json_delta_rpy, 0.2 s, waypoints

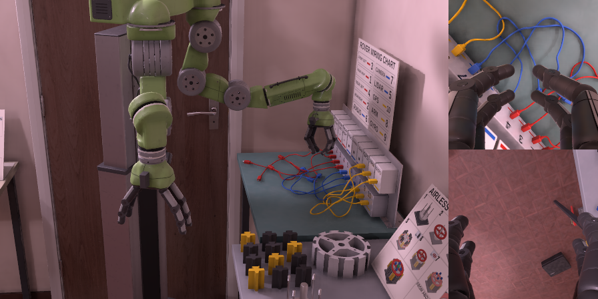R 297 -617 297, 0 0 -100, 100 7 0, 126, tips 18 -74 147, 18 74 147, -18 74 147, -18 -74 147. L 488 318 155, 7 -12 -99, -97 21 -9, 21, tips 18 18 147, 18 -18 146, -18 -18 147, -18 18 147. Base. Camera 847 -1629 918, -33 87 -37, 93 36 1

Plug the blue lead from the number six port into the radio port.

{"right": {"position": {"x": -0.3, "y": -0.3, "z": -0.2}, "rotation": {"roll": -0.2, "pitch": 0.0, "yaw": 0.4}}, "left": {"position": {"x": -34.0, "y": 32.0, "z": -11.8}, "rotation": {"roll": -2.7, "pitch": -1.0, "yaw": 16.7}, "thumb": {"thumb_x": 0.0, "thumb_y": -0.6, "thumb_z": 0.0}, "index": {"index_x": 0.0, "index_y": 0.1, "index_z": 0.2}, "middle": {"middle_x": 0.0, "middle_y": -0.2, "middle_z": 0.0}, "ring": {"ring_x": 0.0, "ring_y": 0.8, "ring_z": 0.1}}, "base": {"forward": -0.1, "left": -0.2, "turn_left": 0.0}}
